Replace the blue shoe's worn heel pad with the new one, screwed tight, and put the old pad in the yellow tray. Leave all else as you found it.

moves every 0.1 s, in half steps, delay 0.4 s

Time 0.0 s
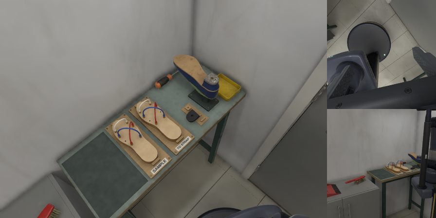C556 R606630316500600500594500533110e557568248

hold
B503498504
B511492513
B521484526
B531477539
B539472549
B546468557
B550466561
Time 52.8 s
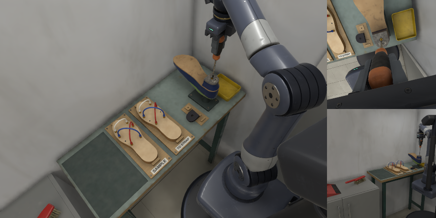C556 R539641403499600500572500569029e561598323

hold
hold
hold
hold
hold
hold
hold
R501498498
hold
hold
R500498500
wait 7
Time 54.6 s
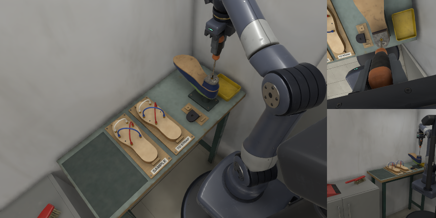C556 R539641403499600500572500569029e561598323

hold
R500500500
R500502500
R501504498
hold
R502502501
R502502501
R500502500
R500502500
R500502500
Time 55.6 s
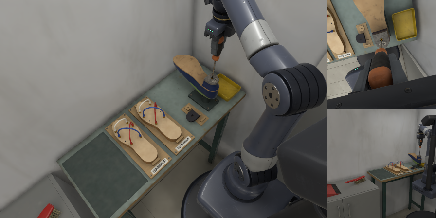C556 R539642403499600500572500569029e561598323

R500502500
R501502498
R501502498
R502502501
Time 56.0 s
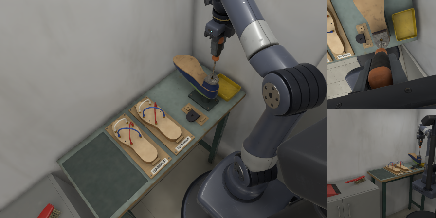C556 R539643403499600500572500569029e561598323

R500502500
R501504498
hold
hold
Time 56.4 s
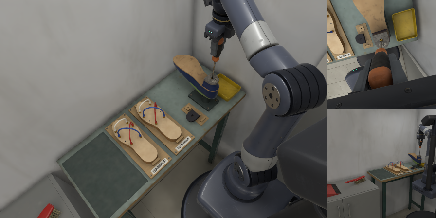C556 R539644403499600501572500569029e561598323

hold
hold
hold
R501502498
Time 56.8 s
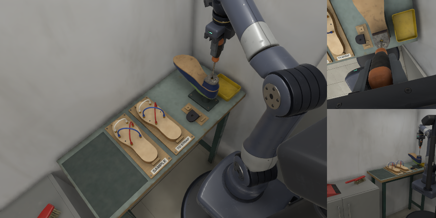C556 R539644403499600501572500569029e561598322

hold
hold
R500498500500500500500
hold
hold
hold
hold
R500500500
R501502498
R503504499
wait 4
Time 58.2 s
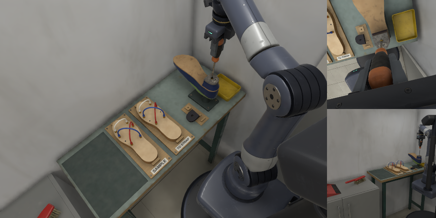C556 R539644403499600502572500569029e561598322

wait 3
R500502500
hold
hold
R500504500
hold
R499502502
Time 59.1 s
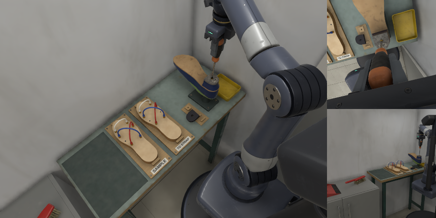C556 R539644403499600501572500569029e561598322

hold
R500504500
hold
R503502499
hold
R500504500
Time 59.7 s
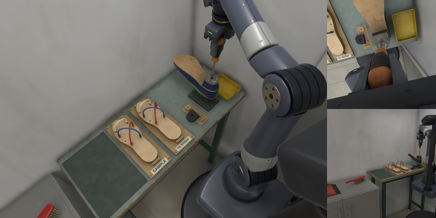C556 R539644403499600501572500569029e561598322

hold
R500502500
hold
hold
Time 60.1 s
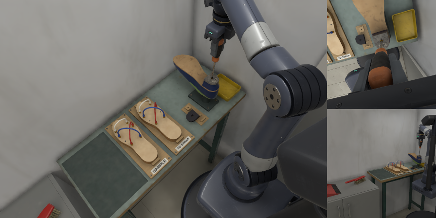C556 R539644403499600501572500569029e561598322

R500504500
hold
R502502501
hold
R502504501
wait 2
R502502501
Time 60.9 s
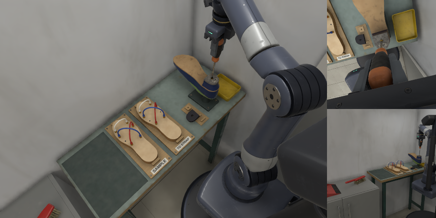C556 R539644403499600501572500569029e561598322

hold
R500502500
hold
R500504500
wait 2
R500502500
hold
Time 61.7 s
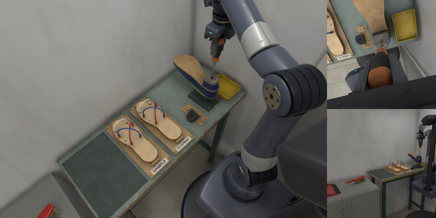C556 R539644403499600501572500569029e561598322

hold
R500498500
R500496500
R500494500
hold
R502496501
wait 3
